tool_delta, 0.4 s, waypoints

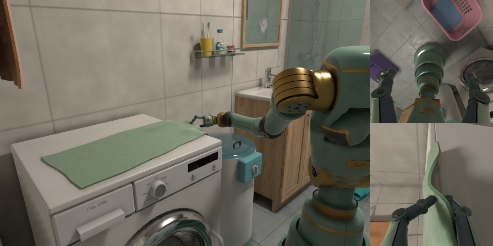R 16 348 1102, -99 10 12, 12 99 13, 0, tips 0 0 91, 0 9 98. L 416 182 324, 0 100 0, -100 0 7, 83, tips 0 50 96, 0 -49 97. Camera 1204, -1 30 95, 100 3 0

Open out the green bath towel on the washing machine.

R501513492494493493548t500471505i500518499 L500500500500500500500
